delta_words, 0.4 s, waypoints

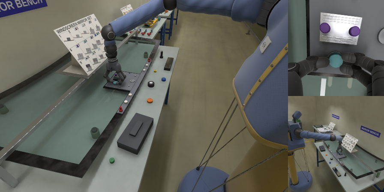R -208 655 954, 0 100 -1, 97 -1 -23, 24, tips 0 -26 159, 15 21 160, -15 20 160. Base. Camera 701, 0 63 78, 100 0 0

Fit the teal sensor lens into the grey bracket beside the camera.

R left 2 near 2 close 15t500505497i500495499m500498500 B500500500
